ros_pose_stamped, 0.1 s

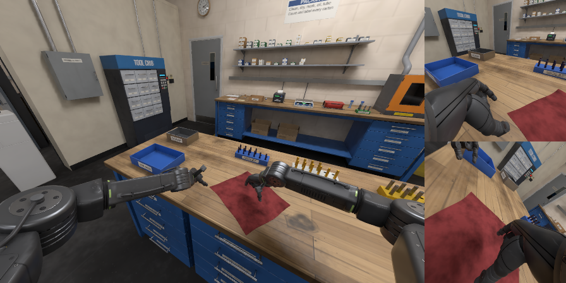R 552 -331 925, 1 -5 -100, 98 18 0, 60, tips 14 -10 103, 13 89 104, 5 37 63, -9 34 56, -18 33 50. L 632 -116 975, 11 -62 -78, -98 -17 0, 30, tips 13 -10 105, 13 -68 105, 5 -37 63, -8 -34 56, -18 -33 50. Camera 142 -26 1431, 86 -23 -46, -26 -97 0
right_pose: {position: {x: 0.5521, y: -0.3307, z: 0.9254}, orientation: {x: 0.641, y: 0.767, z: -0.014, w: 0.020}}
right_gripper: {position: 0.0599}
right_thumb: {thumb_x: 0.0136, thumb_y: -0.0096, thumb_z: 0.1035}
right_index: {index_x: 0.0128, index_y: 0.0890, index_z: 0.1038}
right_middle: {middle_x: 0.0047, middle_y: 0.0368, middle_z: 0.0627}
right_ring: {ring_x: -0.0085, ring_y: 0.0336, ring_z: 0.0556}
right_little: {little_x: -0.0176, little_y: 0.0326, little_z: 0.0502}
left_pose: {position: {x: 0.6315, y: -0.1159, z: 0.9750}, orientation: {x: 0.723, y: -0.606, z: 0.254, w: 0.213}}
left_gripper: {position: 0.0299}
left_thumb: {thumb_x: 0.0128, thumb_y: -0.0101, thumb_z: 0.1048}
left_index: {index_x: 0.0130, index_y: -0.0684, index_z: 0.1055}
left_middle: {middle_x: 0.0050, middle_y: -0.0367, middle_z: 0.0626}
left_ring: {ring_x: -0.0084, ring_y: -0.0340, ring_z: 0.0559}
left_little: {little_x: -0.0181, little_y: -0.0327, little_z: 0.0505}

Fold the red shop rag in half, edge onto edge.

right_pose: {position: {x: 0.5857, y: -0.3504, z: 0.9323}, orientation: {x: 0.641, y: 0.767, z: -0.026, w: 0.035}}
right_gripper: {position: 0.0605}
right_thumb: {thumb_x: 0.0123, thumb_y: -0.0100, thumb_z: 0.1031}
right_index: {index_x: 0.0128, index_y: 0.0889, index_z: 0.1042}
right_ring: {ring_x: -0.0087, ring_y: 0.0338, ring_z: 0.0559}
right_little: {little_x: -0.0173, little_y: 0.0326, little_z: 0.0502}
left_pose: {position: {x: 0.6387, y: -0.1332, z: 0.9632}, orientation: {x: 0.722, y: -0.605, z: 0.255, w: 0.217}}
left_gripper: {position: 0.0302}
left_thumb: {thumb_x: 0.0128, thumb_y: -0.0102, thumb_z: 0.1048}
left_index: {index_x: 0.0131, index_y: -0.0685, index_z: 0.1055}
left_middle: {middle_x: 0.0057, middle_y: -0.0367, middle_z: 0.0627}
left_ring: {ring_x: -0.0084, ring_y: -0.0344, ring_z: 0.0555}
left_little: {little_x: -0.0175, little_y: -0.0327, little_z: 0.0502}
